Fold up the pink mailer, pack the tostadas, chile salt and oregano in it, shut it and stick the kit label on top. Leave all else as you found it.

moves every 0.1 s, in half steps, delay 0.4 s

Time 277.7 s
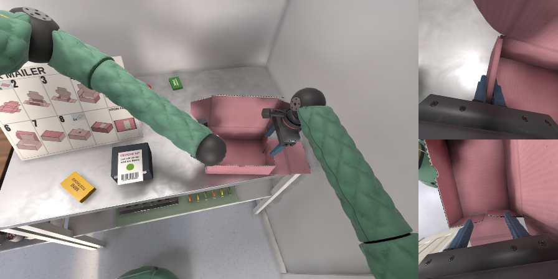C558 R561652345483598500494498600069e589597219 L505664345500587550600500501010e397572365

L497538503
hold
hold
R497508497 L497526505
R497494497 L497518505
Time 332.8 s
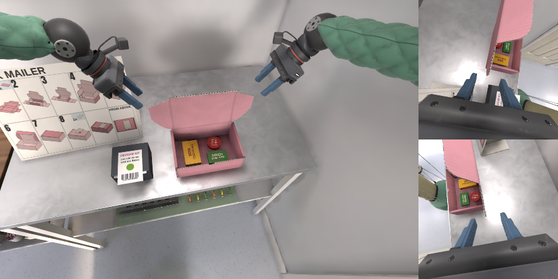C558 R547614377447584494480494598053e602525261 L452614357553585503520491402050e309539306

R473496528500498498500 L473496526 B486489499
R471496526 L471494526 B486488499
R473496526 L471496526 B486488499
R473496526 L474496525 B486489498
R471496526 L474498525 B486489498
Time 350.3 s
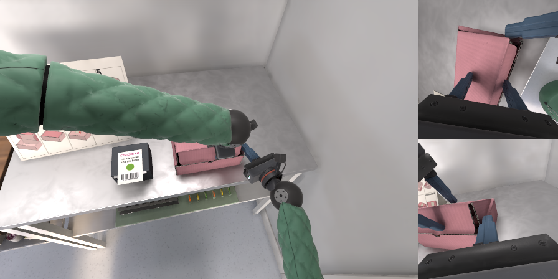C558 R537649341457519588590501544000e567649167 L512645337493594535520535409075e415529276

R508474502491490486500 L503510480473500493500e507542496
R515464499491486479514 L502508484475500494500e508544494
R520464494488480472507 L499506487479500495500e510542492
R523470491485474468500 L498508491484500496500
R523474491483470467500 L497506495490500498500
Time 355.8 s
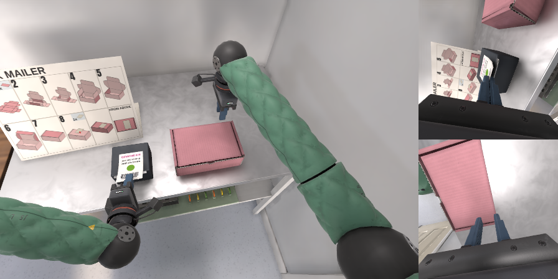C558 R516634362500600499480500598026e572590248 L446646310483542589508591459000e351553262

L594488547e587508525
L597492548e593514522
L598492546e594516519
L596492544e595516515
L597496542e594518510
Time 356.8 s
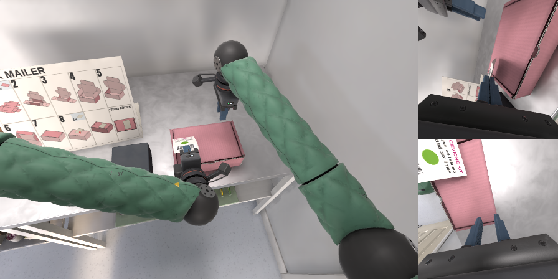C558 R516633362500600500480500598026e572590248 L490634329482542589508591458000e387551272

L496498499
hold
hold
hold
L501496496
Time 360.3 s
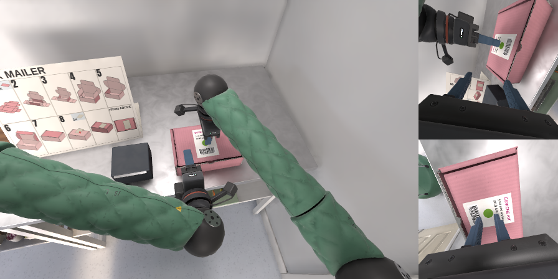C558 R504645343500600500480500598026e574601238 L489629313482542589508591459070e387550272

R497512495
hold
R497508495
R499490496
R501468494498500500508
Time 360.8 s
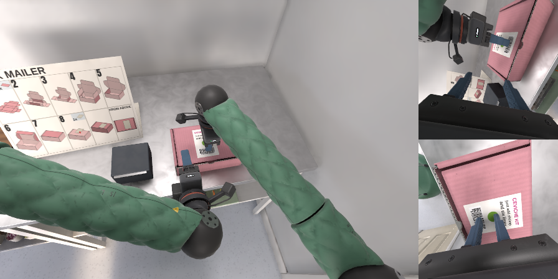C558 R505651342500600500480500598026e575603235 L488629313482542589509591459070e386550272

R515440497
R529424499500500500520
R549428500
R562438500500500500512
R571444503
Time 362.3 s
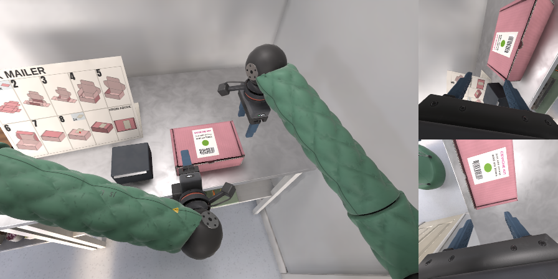C558 R533623344499600500480499598070e593591234 L488629313482542589509591459070e385550272

hold
hold
hold
hold
hold
hold
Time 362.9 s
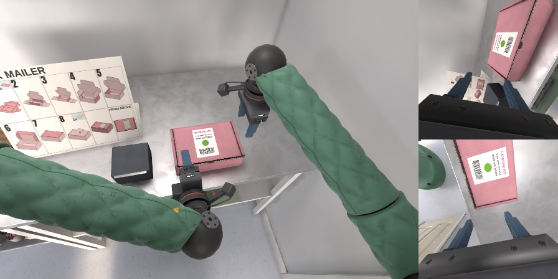C558 R533623344500600500480500598070e593591234 L489629313482542589509591459070e386550272

hold
hold
hold
hold
hold
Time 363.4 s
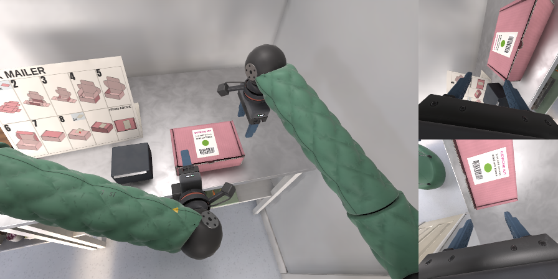C558 R532623344500600500480500598070e593591234 L488629313482542589509591459070e385550272

done
